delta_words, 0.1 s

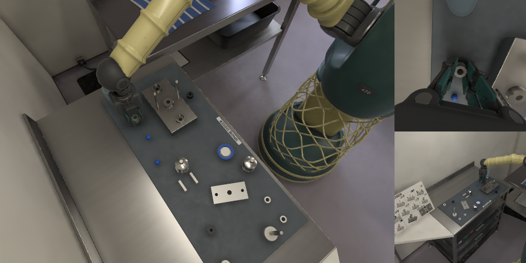R -211 719 394, 0 100 0, 87 0 50, 22. Camera 755, 1 90 43, 100 -2 0

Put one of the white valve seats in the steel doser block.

R up 8 away 1 close 22
